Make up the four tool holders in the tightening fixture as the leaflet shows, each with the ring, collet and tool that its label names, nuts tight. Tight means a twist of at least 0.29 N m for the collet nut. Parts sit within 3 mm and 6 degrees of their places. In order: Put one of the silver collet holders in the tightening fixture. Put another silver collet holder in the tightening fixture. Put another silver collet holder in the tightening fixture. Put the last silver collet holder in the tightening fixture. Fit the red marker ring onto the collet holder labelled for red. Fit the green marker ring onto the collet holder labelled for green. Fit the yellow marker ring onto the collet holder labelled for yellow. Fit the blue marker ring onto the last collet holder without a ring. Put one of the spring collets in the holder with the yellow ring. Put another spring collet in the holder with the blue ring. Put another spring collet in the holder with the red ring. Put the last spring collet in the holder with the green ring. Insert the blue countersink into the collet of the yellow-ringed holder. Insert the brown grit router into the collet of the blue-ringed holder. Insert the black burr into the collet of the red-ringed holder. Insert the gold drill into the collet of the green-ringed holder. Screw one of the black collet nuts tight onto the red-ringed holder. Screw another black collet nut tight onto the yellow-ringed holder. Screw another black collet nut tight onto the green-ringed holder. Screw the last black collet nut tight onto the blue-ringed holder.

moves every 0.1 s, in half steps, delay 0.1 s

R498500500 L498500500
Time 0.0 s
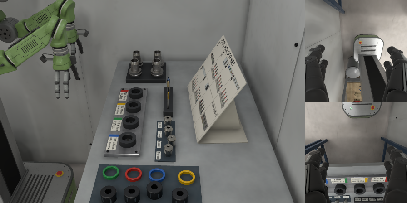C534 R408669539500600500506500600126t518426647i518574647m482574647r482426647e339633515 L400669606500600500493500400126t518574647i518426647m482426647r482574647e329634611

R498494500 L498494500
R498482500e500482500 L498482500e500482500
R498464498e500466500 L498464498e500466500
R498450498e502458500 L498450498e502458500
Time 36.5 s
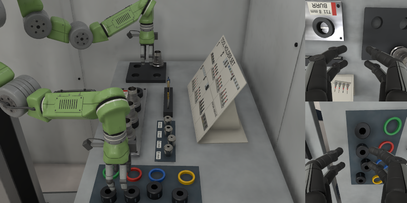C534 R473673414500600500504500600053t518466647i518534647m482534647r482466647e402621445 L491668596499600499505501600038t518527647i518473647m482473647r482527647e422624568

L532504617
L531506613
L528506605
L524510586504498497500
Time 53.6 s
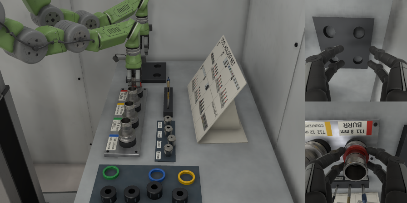C534 R476683566500600500504500600044t519470647i518530646m482530646r482472646e428602507 L484673634500600500505500600052t518534647i518466647m482466646r482535647e424618585

Rt499494500i500506500m500505500r500491501
Rt499496500i500504500r500490501
Ri500501500r500497500
R497486496t500499500i500502500m500503500r500499500
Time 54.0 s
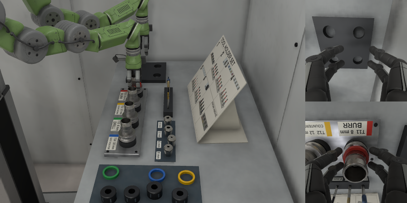C534 R475684566500600500504500600055t518464647i518535646m482535646r482463647e428602507 L484673634500600500505500600052t518534647i518466647m482466646r482535647e424618585

R497466496m500502500
R497440496t500499500
R496414497e495480495 Le502500502
R496392499e497478496 Le502502502
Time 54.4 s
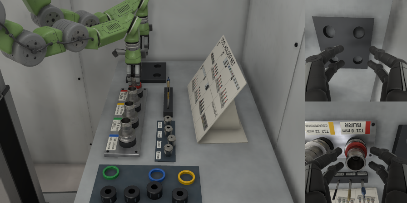C534 R475675566500600500504500600057t518463647i518537646m482536646r482463647e427601506 L484673634500600500505500600052t518534647i518466647m482466646r482535647e424618585

R498378498
R499372496
R501372494e509440507
R511384478e514450500 Le502500502
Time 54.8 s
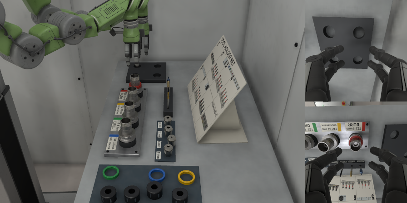C534 R475650565501600501504499600058t518463647i518537646m482536646r482463647e426594504 L484673634500600500505500600052t518534647i518466647m482466646r482535647e424619585

R531404458
R549432431
R564460409
R569488394
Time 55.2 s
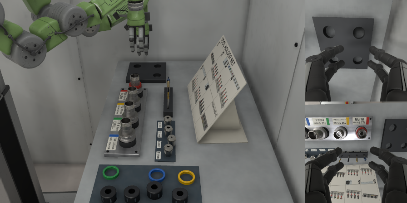C534 R483632555501600500504500600058t518463647i518537646m482536646r482463647e430585501 L483673634500600500505500600052t518534647i518466647m482466646r482535647e424619585

R564508389
R555522386
R547532385
R535540384
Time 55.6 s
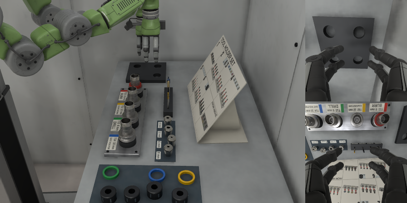C534 R497635532500600500504500600058t518463647i518537646m482536646r482463647e435588490 L484673634500600500505500600052t518534647i518466647m482466646r482535647e424619585

R525546384
R513552383
R501558383
R489560386e471560445
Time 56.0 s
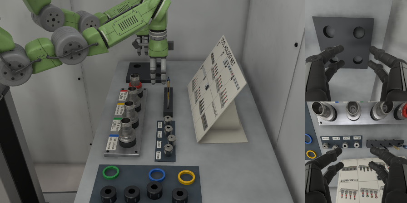C534 R502645508500600500504500600058t518463647i518537646m482536646r482463647e434597477 L484673634500600500505500600052t518534647i518466647m482466646r482535647e424619585

R477560388e463564446 Le502494500
R463560392
R452558395
R442560399
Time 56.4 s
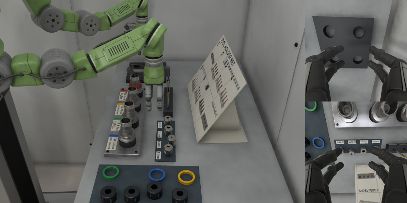C534 R497658485500600500504500600058t518463647i518537646m482536646r482463647e425610465 L484673634500600500505500600052t518534647i518466647m482466646r482535647e424618585

R435558404
R428558411
R420560416
R417562420
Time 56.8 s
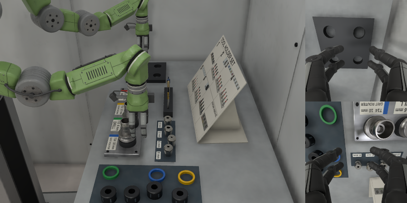C534 R483670465501600500504500600058t518463647i518537646m482536646r482463647e409620456 L484673634500600500505500600052t518534647i518466647m482466646r482535647e424618585

R416566427
R419568434
R426570443
R442566457
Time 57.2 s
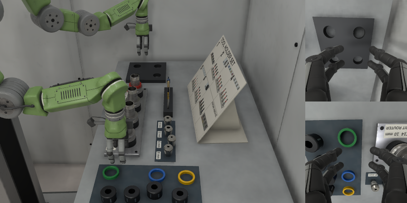C534 R466684450500600500504500600058t518463647i518537646m482536646r482463647e391627452 L483673634500600500505500600052t518534647i518466647m482466646r482535647e424618585

R464556474
R482538488
R493518495
R498504498
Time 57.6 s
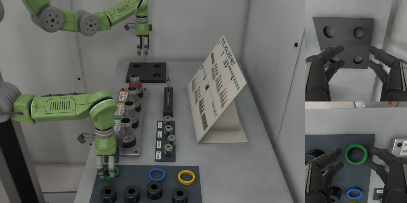C534 R459695446500600500504500600058t518463647i518537646m482536646r482463647e382631453 L484673634500600500505500600052t518534647i518466647m482466646r482535647e424618585

hold
hold
hold
R500512498t500503500i500497500m500497500r500503500
R500524500t500505500i500495500m500495500r500505500
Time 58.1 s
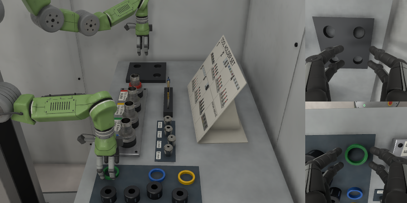C534 R459695446500600500504500600058t518463647i518537646m482536646r482463647e382631453 L484673634500600500505500600052t518534647i518466647m482466646r482535647e424618585

R500520500t500505500r500505500
R498510498t500505500i500495500m500495500r500505500
Rt500505500i500495500m500495500r500505500
Rt500505500i500495500m500495500r500505500
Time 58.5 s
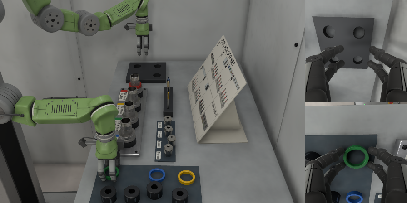C534 R459699446500600500504500600048t518469647i518532646m482532646r482467647e383632453 L484673634500600500505500600052t518534647i518466647m482466646r482535647e424618585

Rt500501500i500495500m500495500r500505500
Ri500501500m500501500r500505500
Rt500504499i500496499m500496499r500504499
Rt500511497i500488497m500488497r500511497
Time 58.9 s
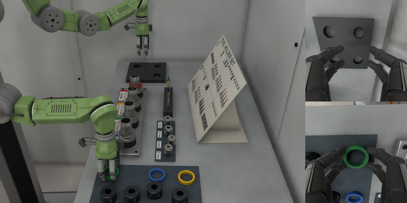C534 R459699446500600500504500600044t518470647i518530647m482530647r482471647e383632453 L483673634500600500505500600052t518534647i518466647m482466646r482535647e424618585

Rt500515496i500480495m500480495r500518495
Rt500515496i500479494m500478494r500519494
R498498498
R502482500m500480494
R508462503
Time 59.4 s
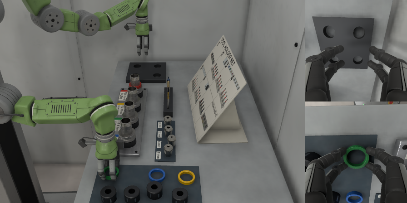C534 R459699446500600500504500600039t519473646i518528646m482527646r482473646e382632453 L484673634500600500505500600052t518534647i518466647m482466646r482535647e424618585

R528440510
R549428522
R571428535
R587434547
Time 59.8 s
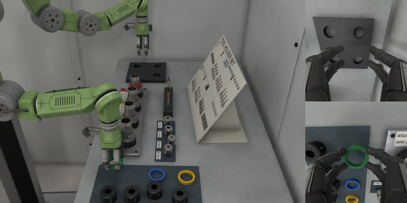C534 R465688449500600500504500600039t519473646i518528646m482527646r482473646e388629452 L483673634500600500505500600052t518534647i518466647m482466646r482535647e424618585

R589442561e596476511
R584450573
R568458590
R550460602
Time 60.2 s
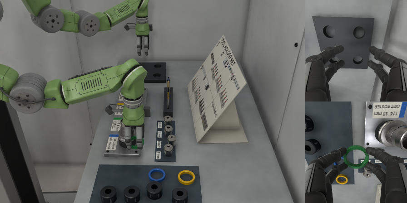C534 R486674464499600499504501600039t519473646i518528646m482527646r482473646e411621456 L484673634500600500505500600052t518534647i518466647m482466646r482535647e424618585

R519466612
R491470616
R464476612
R446482606
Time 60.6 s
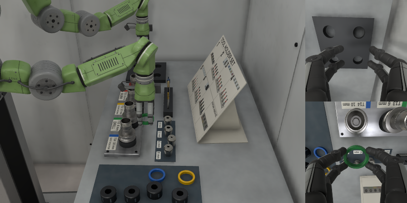C534 R489668485500600499504501600039t519473646i518528646m482527646r482473646e416617462 L484673634500600500505500600052t518534647i518466647m482466646r482535647e424618585

R434490594
R434498579
R447510556
R464516533
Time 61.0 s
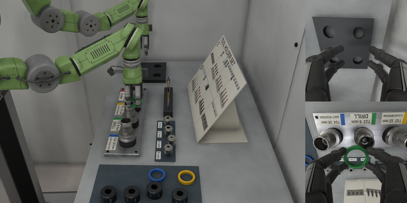C534 R477666506501600499504501600039t519473646i518528646m482527646r482473646e411615468 L483673634500600500505500600052t518534647i518466647m482466646r482535647e424618585

R482512515
hold
hold
hold
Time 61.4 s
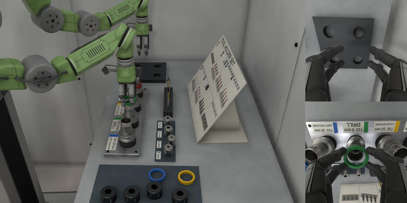C534 R473668511500600500504500600038t519473646i518528646m482527646r482473646e409616468 L484673634500600500505500600052t518534647i518466647m482466646r482535647e424618585

R497516496
R495534495
R496546497e498528498 Le502498502
R498550498
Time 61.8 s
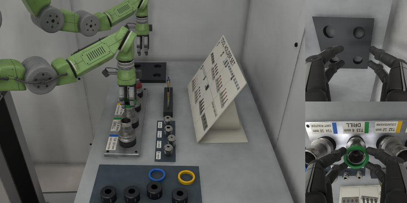C534 R473672510500600500504500600038t519473646i518528646m482527646r482473646e409618468 L484673634500600500505500600052t518534647i518466647m482466646r482535647e424618585

R500548498
R500540498t499510497i501485496m501485496r501514496
R497526496t500504499i500495499m500495499r500505499
Rt500499500i500501500m500501500r500499500
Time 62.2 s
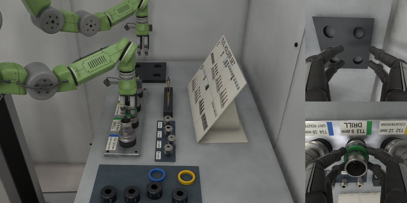C534 R473682510500600500504501600039t519473646i518528646m482527646r482473646e408622468 L484673634500600500505500600052t518534647i518466647m482466646r482535647e424618585

Rt500499500i500501500m500501500r500499500
Rt500499500i500502500m500502500r500499500
R498502498t500498500i500502500m500502500r500498500
Rt500494500i500506500m500506500r500495500
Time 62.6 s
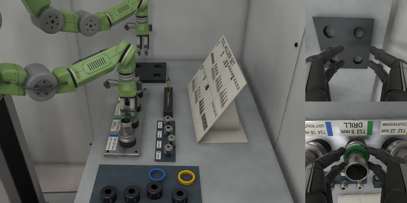C534 R473683510500600500504500600044t519471647i518530646m482529646r482471646e408623468 L483673634500600500505500600052t518534647i518466647m482466646r482535647e424618585

Rt499493500i500507500m500508500r500493500
Ri500504500m500505500r500495500
R498496498
R498480498i500501500m500501500r500498500
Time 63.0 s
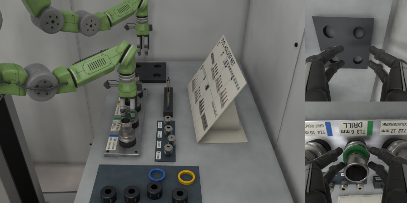C534 R473683510500600500504500600056t518464647i518536646m482536646r482465646e408623468 L484673634500600500505500600052t518534647i518466647m482466646r482535647e424618585

R498458498
R498430498
R498416498m500501501
R499424496
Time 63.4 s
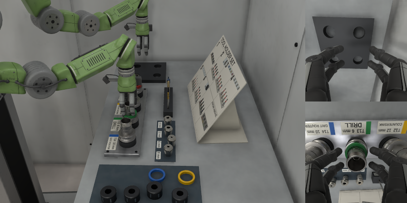C534 R473675510500600500504500600057t518464647i518536646m482536646r482464646e408620468 L484673634500600500505500600052t518534647i518466647m482466646r482535647e424618585

R503442490
R516470470500502500500
R534496449500506500500
R550520425500508502500
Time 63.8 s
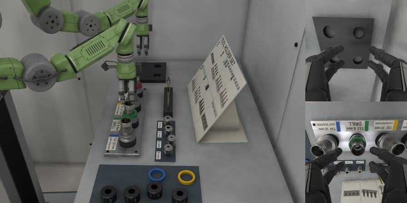C534 R474663508501600500505500600057t518464647i518536646m482537647r482464646e409615467 L483673634500600500505500600052t518534647i518466647m482466646r482535647e424618585

R561534409500508500500
R565542400500508500500
R567542398500508498500
R567542398500508498500
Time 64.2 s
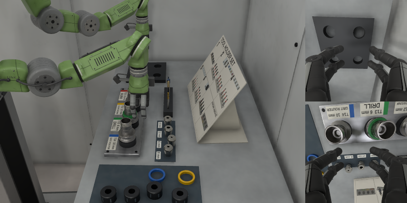C534 R487669490499600501510500599057t518464647i518536646m482537647r482463646e415617463 L484673634500600500505500600052t518534647i518466647m482466646r482535647e424618585

R567544400500508498500
R567544400500508498500
R567544398497508496500
R567544398497508496500
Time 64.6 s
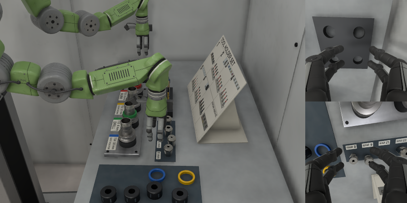C534 R501679470498600501516499599057t518464647i518536646m482537647r482463646e426619458 L484673634500600500505500600052t518534647i518466647m482466646r482535647e424618585

R567544398499508496500
R564542405499508496500
R557542414497508496500
R542536436497506496500
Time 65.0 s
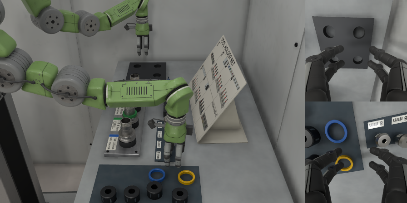C534 R516689449499600501522499598057t518464647i518536646m482537647r482463646e439617450 L484673634500600500505500600052t518534647i518466647m482466646r482535647e424618585

R527530460
R511516480
R501504494
hold
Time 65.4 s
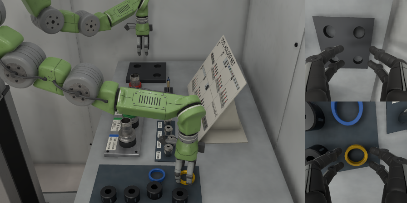C534 R522695439499600500525500597057t518464647i518536646m482537647r482463646e448613446 L484673634500600500505500600052t518534647i518466647m482466646r482535647e424618585

hold
hold
hold
R498500500
